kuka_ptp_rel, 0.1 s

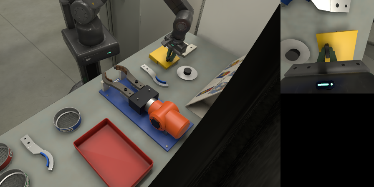R joints -44 46 87 6 55 -64, 429 291 40, -16 -4 -99, -96 -25 16, 13. Torso joints 436. Base. Camera 1059 -277 723, -55 34 -76, 51 86 2

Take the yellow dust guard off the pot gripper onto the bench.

PTP_REL {A1 0.00, A2 0.12, A3 0.08, A4 0.02, A5 -0.20, A6 -0.02}
GRIP(0.0)
